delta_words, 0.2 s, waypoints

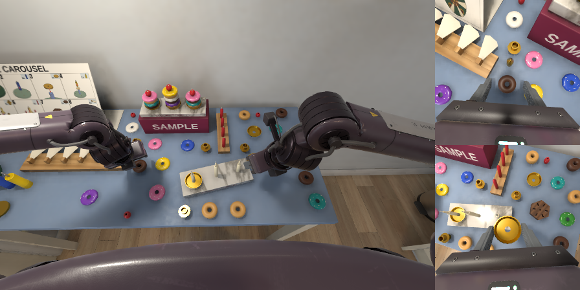R 118 487 268, -17 91 39, 92 1 38, 58. L -290 562 320, -17 91 38, 91 0 41, 68. Base. Head -2 56. Camera 631, 0 83 56, 100 0 0

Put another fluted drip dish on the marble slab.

R left 33 up 7 away 5 cw 3 close 4 L right 0 B500500500
